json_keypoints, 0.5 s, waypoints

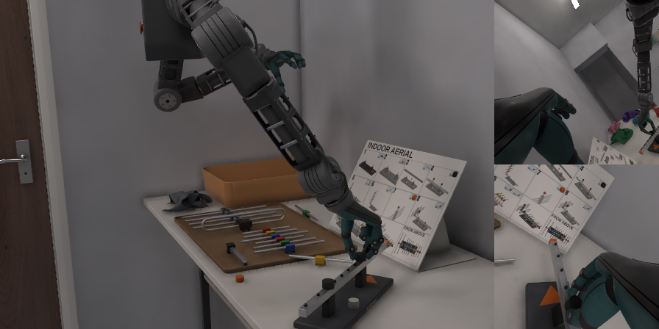R 368 -536 97, 0 0 -100, 99 17 0, 17, tips 15 30 124, 24 62 125, 6 63 125, -10 43 55. L 359 121 459, 25 -66 -71, -24 67 -70, 96, tips 15 12 123, 21 -106 124, 4 -106 125, -13 -107 122. Base. Camera -70 -1809 579, 14 97 -20, 99 -15 -4
{"right": {"points": [368.0, -536.5, 216.7, 349.8, -539.1, 96.7, 386.7, -532.8, 96.8], "thumb": [15.1, 29.9, 124.3], "index": [23.8, 61.7, 125.5], "middle": [6.2, 63.0, 125.3], "ring": [-10.3, 42.9, 55.5]}, "left": {"points": [329.6, 200.4, 544.4, 344.9, 159.9, 418.4, 373.1, 82.5, 500.0], "thumb": [15.1, 12.0, 123.1], "index": [21.1, -105.7, 124.2], "middle": [4.0, -106.2, 125.3], "ring": [-12.5, -106.9, 121.5]}, "base": [0.0, 0.0, 0.000]}

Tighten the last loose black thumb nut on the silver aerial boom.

{"right": {"points": [367.5, -536.2, 220.7, 341.9, -546.7, 100.6, 393.6, -524.8, 100.8], "thumb": [14.9, 21.5, 124.5], "index": [24.0, 71.8, 125.6], "middle": [6.2, 73.0, 125.7], "ring": [-9.8, 40.2, 61.7]}, "left": {"points": [329.4, 200.6, 544.2, 344.7, 160.2, 418.1, 372.9, 82.8, 499.8]}, "base": [0.0, 0.1, 0.000]}
